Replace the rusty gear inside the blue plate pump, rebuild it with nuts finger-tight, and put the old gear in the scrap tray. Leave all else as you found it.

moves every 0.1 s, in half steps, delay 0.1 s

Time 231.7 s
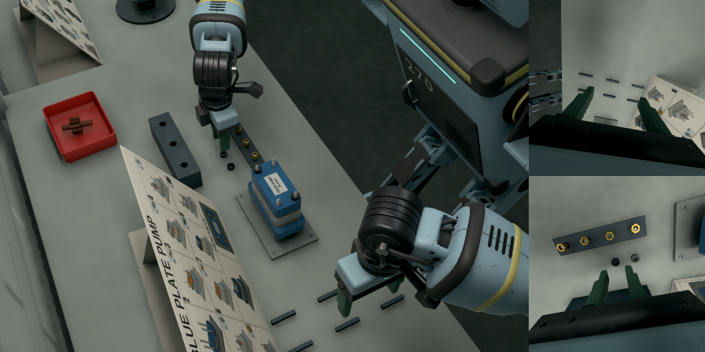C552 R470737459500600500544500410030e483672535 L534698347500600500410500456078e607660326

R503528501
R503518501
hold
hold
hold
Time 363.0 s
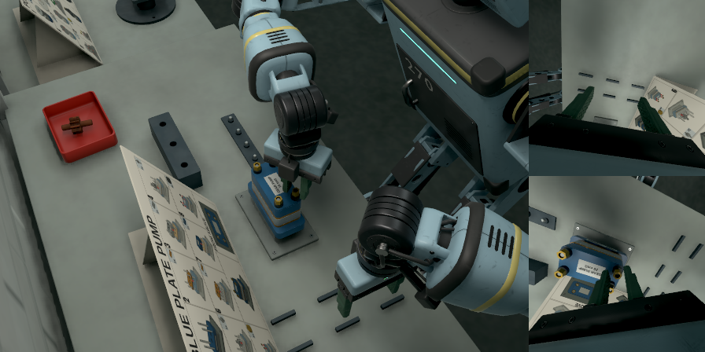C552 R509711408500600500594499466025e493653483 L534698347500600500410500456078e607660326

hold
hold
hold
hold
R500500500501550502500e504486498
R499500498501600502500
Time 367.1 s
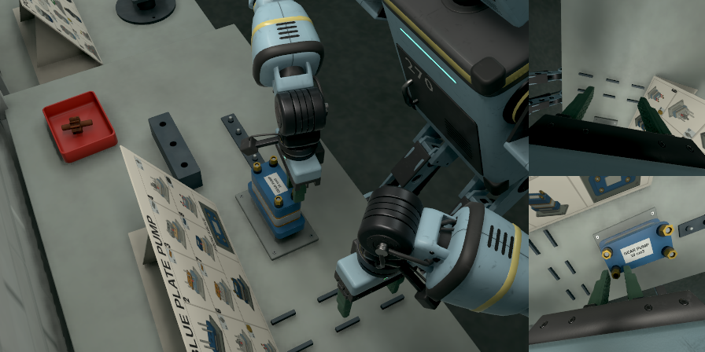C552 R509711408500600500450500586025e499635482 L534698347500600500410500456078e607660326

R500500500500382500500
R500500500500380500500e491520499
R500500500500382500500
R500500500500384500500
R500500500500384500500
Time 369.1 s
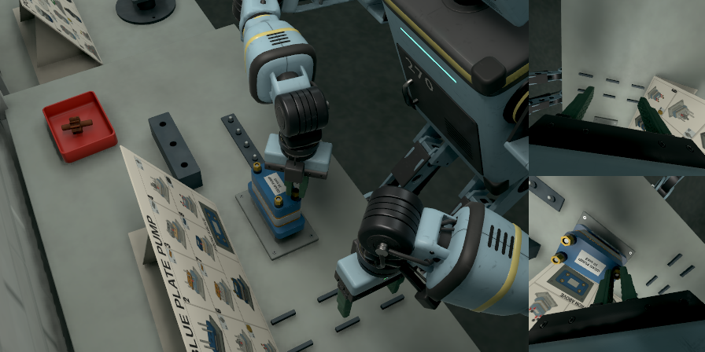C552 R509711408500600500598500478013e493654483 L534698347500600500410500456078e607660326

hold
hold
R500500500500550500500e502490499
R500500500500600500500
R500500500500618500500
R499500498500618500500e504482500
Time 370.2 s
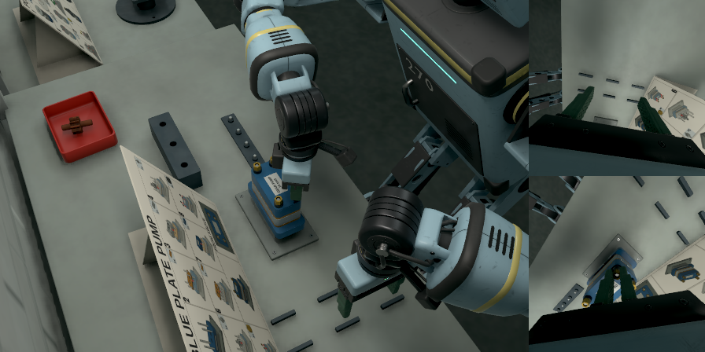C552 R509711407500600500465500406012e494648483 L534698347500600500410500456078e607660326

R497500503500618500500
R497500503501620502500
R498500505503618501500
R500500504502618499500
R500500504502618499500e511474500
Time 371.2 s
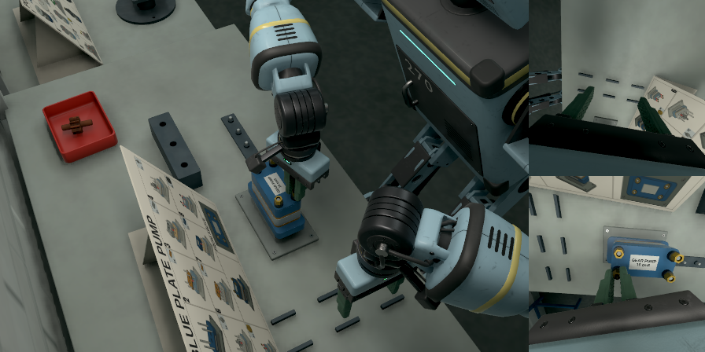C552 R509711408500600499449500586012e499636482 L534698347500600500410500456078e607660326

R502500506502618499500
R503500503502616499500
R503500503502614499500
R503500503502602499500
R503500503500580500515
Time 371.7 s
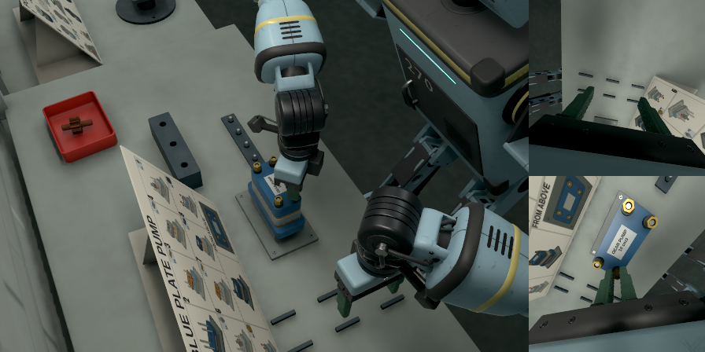C552 R509711408500600500551500586012e504629480 L534698347500600500410500456078e607660326

R503500501500548500513
hold
hold
hold
hold
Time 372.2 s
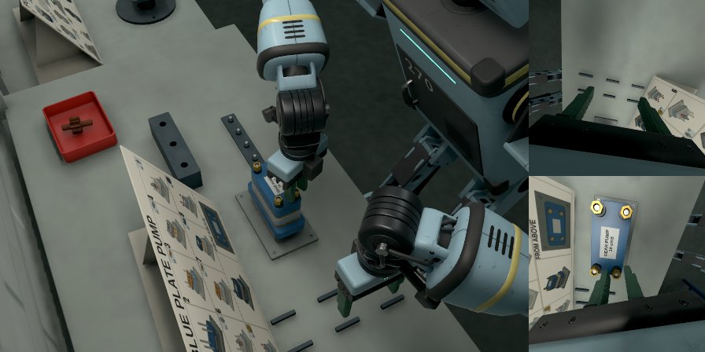C552 R509711408500600500568500574025e505627479 L534698347500600500410500456078e607660326

R501500502500450500500
R500500500500400500500e483520505
R500500500500382500500
R500500500500382500500
R500502500500382500500
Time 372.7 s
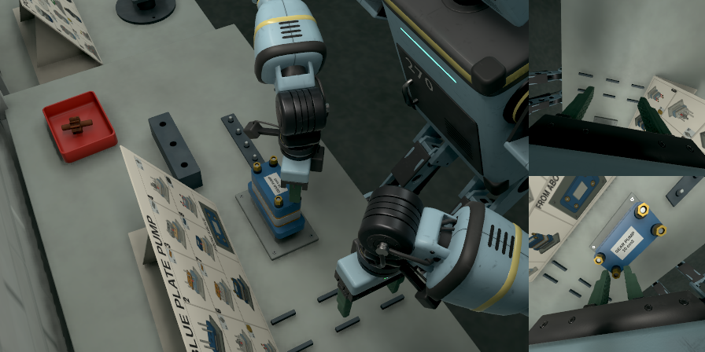C552 R509711408500600500492500600025e501632481 L534698347500600500410500456078e607660326

R500500500500382500500
R500500500500382500500
R500500500500382500500
R500500500500382500500e492518501
R500500500500380500500
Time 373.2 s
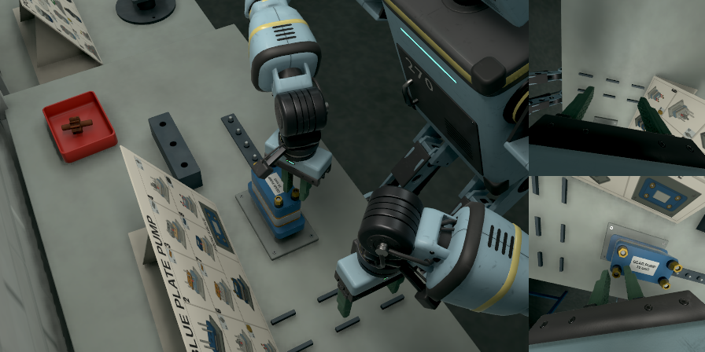C552 R509711408500600500407500537025e497640482 L534698347500600500410500456078e607660326

R499500498500380500500
R500500500500384500500
R500500500500382500500
R500500500500382500500e493516505
R500502500500382500500
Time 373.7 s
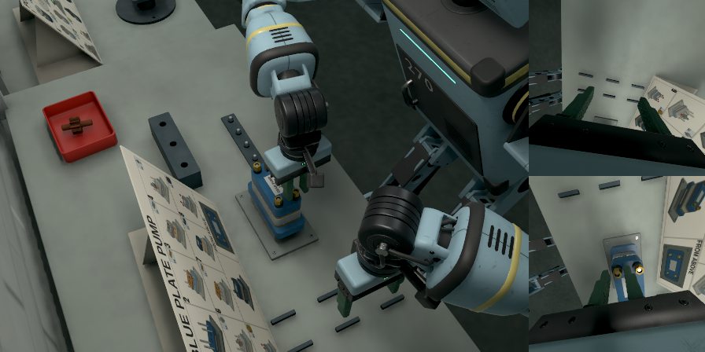C552 R509711408500600500420500441025e495645483 L534698347500600500410500456078e607660326

R500502500500382500500
R500502500500382500500
R500500500500382500500e496512502
R500500500500382500500
R500500500500380500500
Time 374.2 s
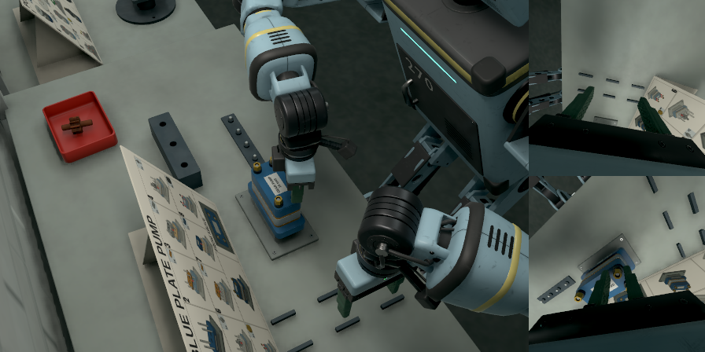C552 R509711408500600500530500405025e493650483 L534698347500600500410500456078e607660326

R500500500500382500500
R500500500500386500500
R500500500500400500500e499506498
R500500500500418500475
R500500500500454500500
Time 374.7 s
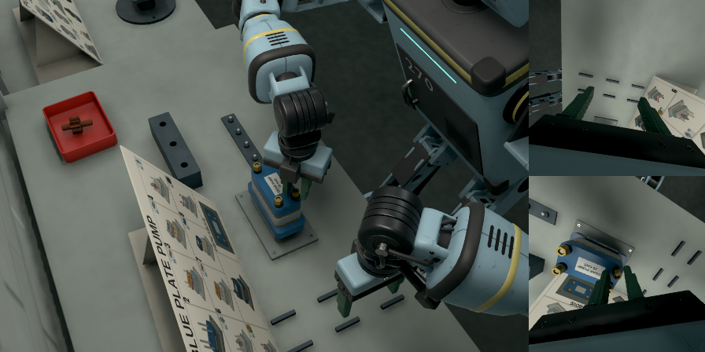C552 R509711408500600500596500472022e492653483 L534698347500600500410500456078e607660326

R500500500500484500500
hold
hold
hold
R500500500500548500500
R500500500500596500500
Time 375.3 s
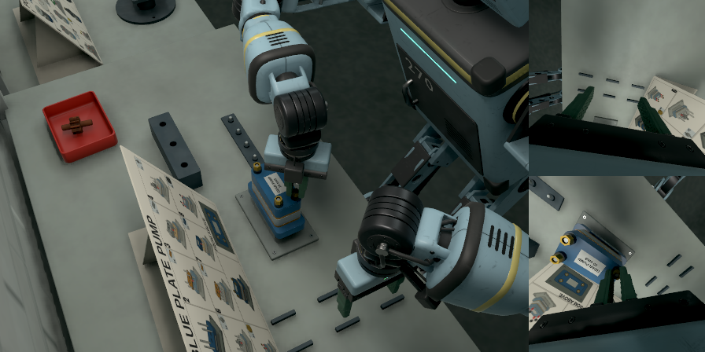C552 R509712408500600500594499465012e492653483 L534698347500600500410500456078e607660326

R500500500500614500500e504484498
R498500501500616500500
R498500501500618500500
R498500501502618499500
R498500501502618499500e506482498
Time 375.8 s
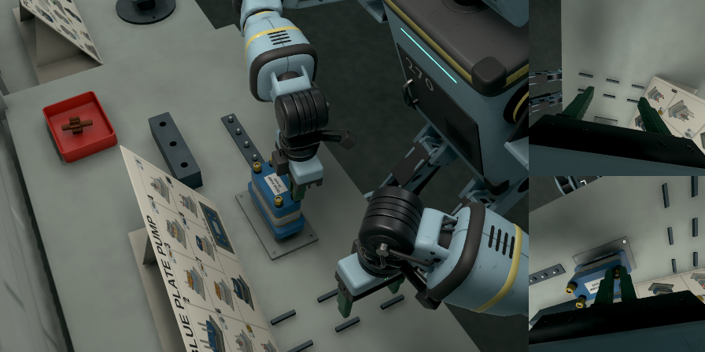C552 R509712407500600500512500401012e493650483 L534698347500600500410500456078e607660326

R498500501500620500500
R497500503501618502500
R497500503501618502500
R497500503500620500500e505478502
R497500503500618500500
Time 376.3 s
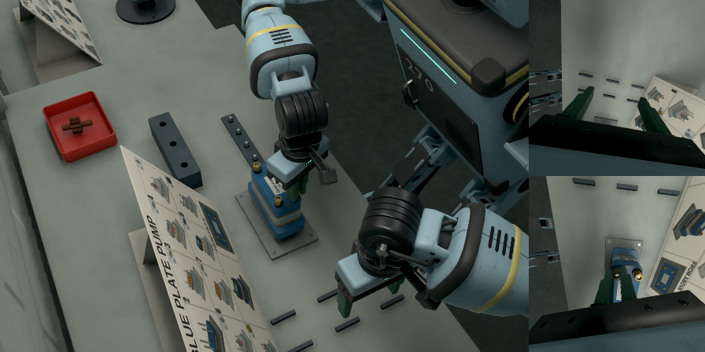C552 R509712407500600499416500446012e495645483 L534698347500600500410500456078e607660326

R498500505502620499500
R500500504502618499500
R500500506503616501500e513470499
R500500506502618499500
R502500506502620499500
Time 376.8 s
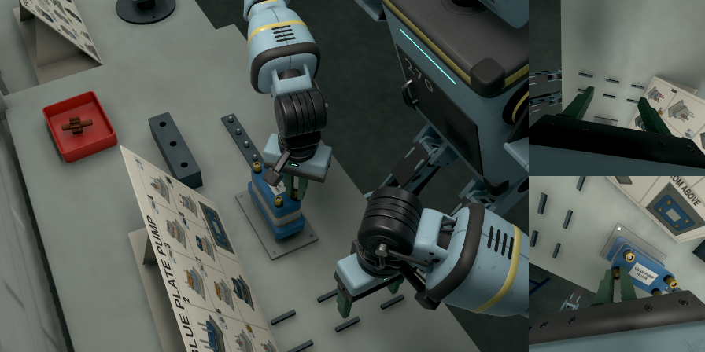C552 R509712407500600499415500553012e497639482 L534698347500600500410500456078e607660326

R502500506502618499500
R502500506502618499500
R502500504502618499500e518472492
R502500504502618499500
R502500504501618497500
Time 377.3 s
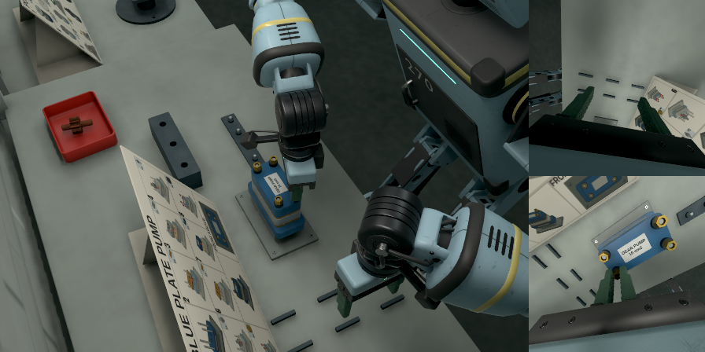C552 R509712408499600500511501599012e501632481 L534698347500600500410500456078e607660326

R503500503501602497500
R503500501502586499515
R503500501502550499513
R500500500500518500500
R500500500
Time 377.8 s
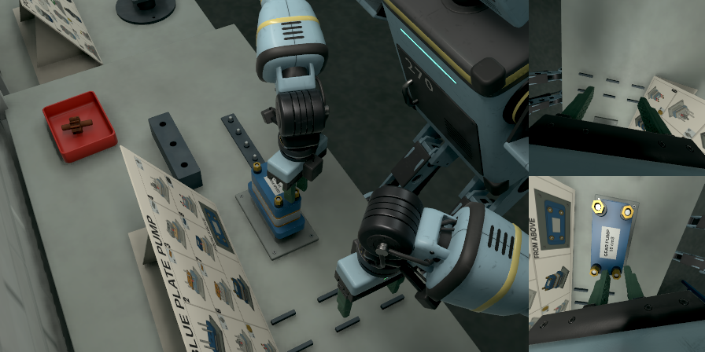C552 R509712408500600500568500574025e505628479 L534698347500600500410500456078e607660326

hold
hold
R500500500500452500500
R500500500500404500500e485518506
R500500500500390500500
R500500500500390500500
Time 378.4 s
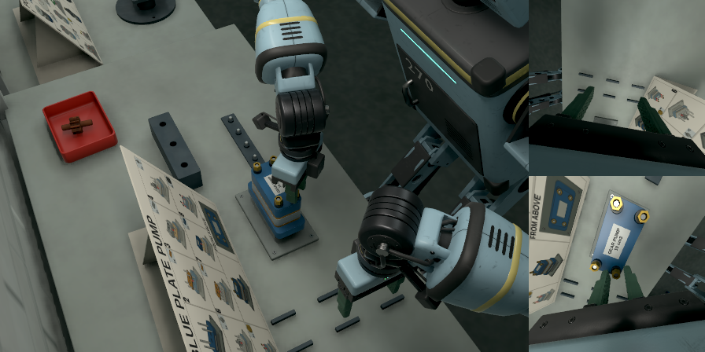C552 R509712408500600500528500596025e502631480 L534698347500600500410500456078e607660326

R500500500500390500500
R500500500500388500500
R500500500500386500500
R500500500500388500500
R501500502500388500500e491516504
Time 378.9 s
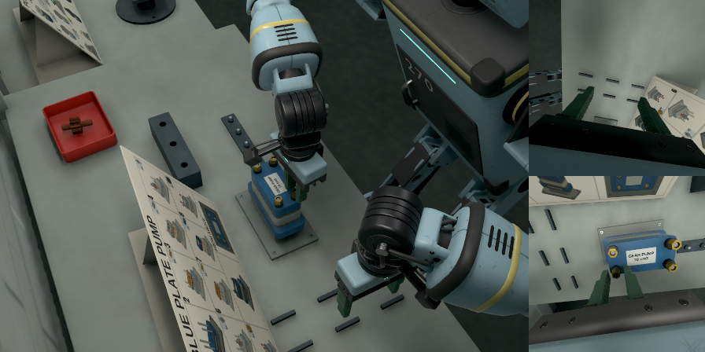C552 R509712408500600500430500571025e497639482 L534698347500600500410500456078e607660326

R500502500500390500500
R500500500500390500500
R498502501500388500500
R498500501500386500500
R500500500500388500500e494514502
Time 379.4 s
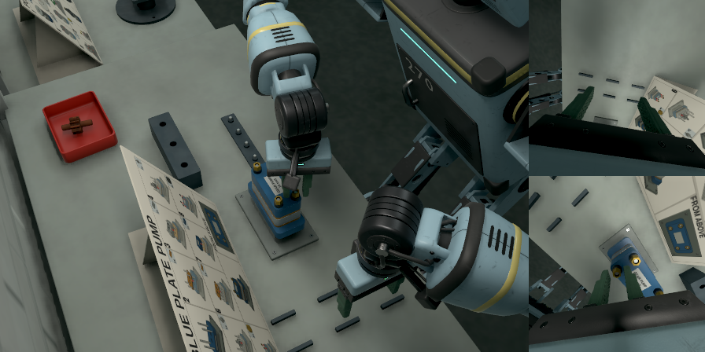C552 R509712408499600500403500474025e495645483 L534698347500600500410500456078e607660326

R501498497500388500500
R502500499500388500500
R500500500500390500500
R500500500500388500500
R500500500502388499500e497514499
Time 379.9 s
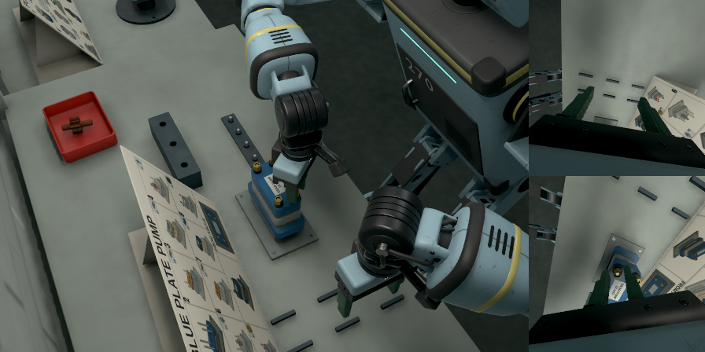C552 R509711408500600500476499403025e493649483 L534698347500600500410500456078e607660326

R500500500502388499500
R500500500500388500500
R500500500500388500500e498508501
R500500500500390500500
R500500500500392500500
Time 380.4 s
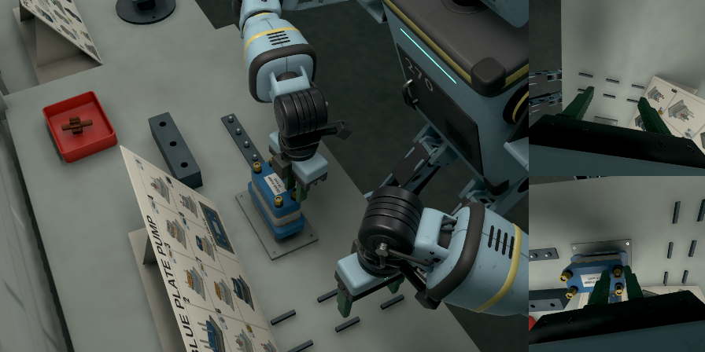C552 R509711408500600500573500432025e493652483 L534698347500600500410500456078e607660326

R500500500500402500500
R500498500500420500475
R500500500500452500500
hold
hold
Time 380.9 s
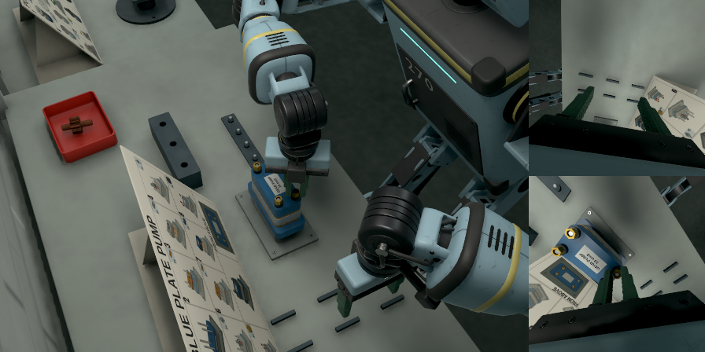C552 R509711408500600500600500494013e492654483 L534698347500600500410500456078e607660326

hold
hold
R500500500500548500500
R500500500500596500500e502488499
R500500500500612500500
R500500500500614500500
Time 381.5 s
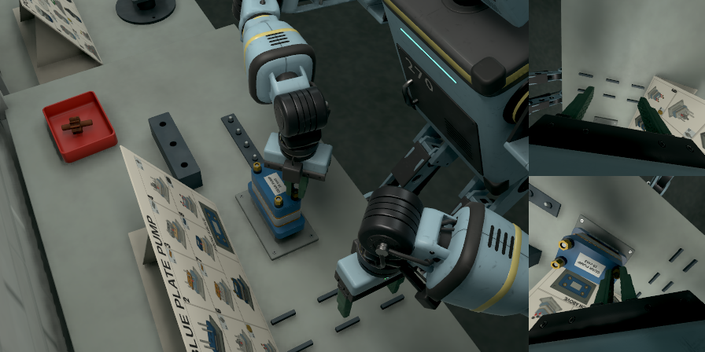C552 R509711408500600500587500450012e493653483 L534698347500600500410500456078e607660326

R498500501500616500500e504484498
R498500501500616500500
R498500501500616500500
R498500501500616500500
R496500502500614500500e504482500
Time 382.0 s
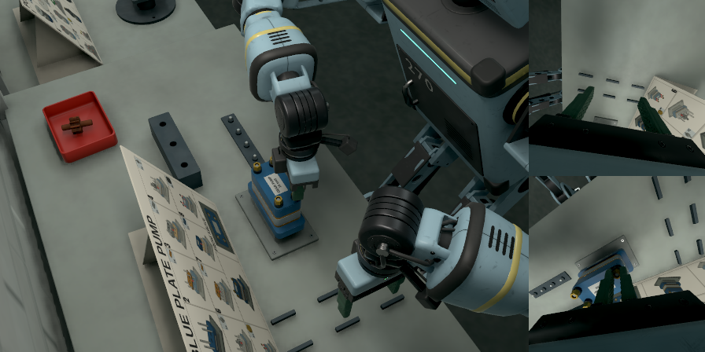C552 R509711407500600500496500400012e493649483 L534698347500600500410500456078e607660326

R497500503500614500500
R497500503500616500500
R497500503502616499500e507478497
R499500503502616499500
R500502504503614501500
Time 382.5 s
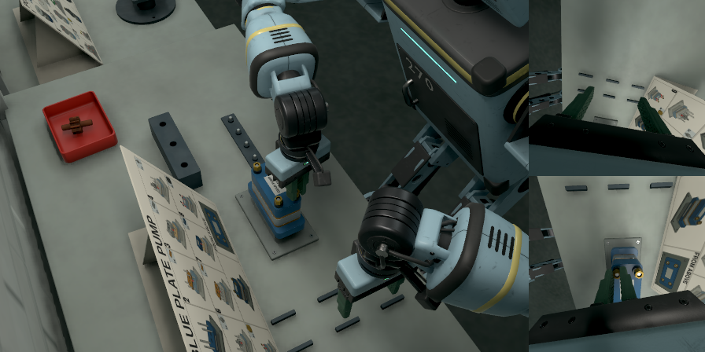C552 R509711407500600499410500457012e495644483 L534699347500600500410500456078e607660326

R500502504503614501500
R500502504502614499500
R500502504502614499500e512474497
R502502504502614499500
R502502504503614501500
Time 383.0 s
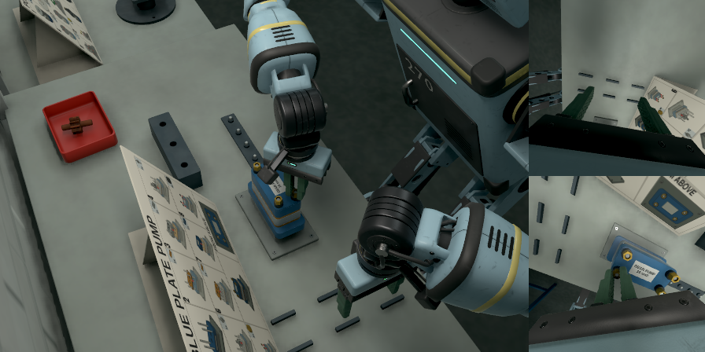C552 R509711407500600499420501560012e498638482 L534698347500600500410500456078e607660326

R502502504502614499500
R502502504502616499500
R503502503502612499500
R503502503500598500500
R503502503500586500500
